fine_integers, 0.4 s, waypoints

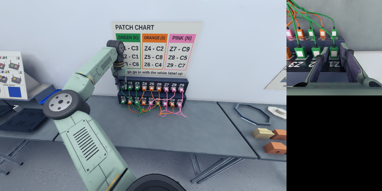R 719 327 999, 1 0 -100, -21 98 0, 34. Base. Camera 238 26 1359, 75 23 -62, 30 -95 0
71925,32660,99852,-3326,31147,12,3362,0,0,0

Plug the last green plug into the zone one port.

71754,32583,101021,-3317,31161,-1,3610,-6,-1,0
